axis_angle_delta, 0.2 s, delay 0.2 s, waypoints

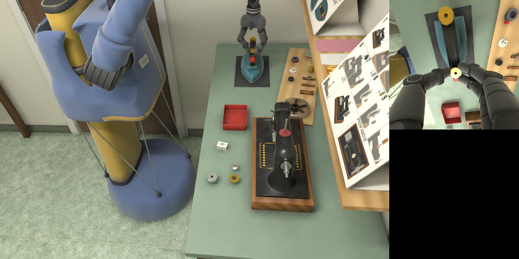R 599 185 937, 0 0 -100, 99 -14 0, 15, tips 0 -19 175, 15 18 177, -15 20 177. Base. Camera 702 -1211 1801, -21 68 -70, 97 21 -9

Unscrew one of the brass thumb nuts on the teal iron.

position: 0.0 0.0 0.3; rotation: 0.01 0.01 -1.00 9.1; gripper: 2.4; thumb: 0.0 -0.5 0.0; index: 0.0 0.5 0.0; middle: 0.0 0.5 0.0
